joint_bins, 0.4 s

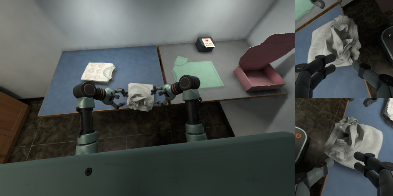R joints 1 -3 113 32 -99 -13, 453 -93 873, 20 57 -80, 88 25 40, 39, tips 0 -28 145, 12 27 146, -12 27 147. L joints 2 -2 112 33 -98 -16, 460 95 874, 20 -57 -80, -86 29 -42, 31, tips 0 25 145, 12 -23 147, -12 -23 147. Torso joints 732. Base. Camera 118 -7 1476, 49 -5 -87, -11 -99 0

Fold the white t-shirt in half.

132 126 116 129 133 166 85 128 128 128 128 128 128 128 128 128 132 120 118 123 129 152 65 128 128 128 128 128 128 128 128 128 128 128 128 128
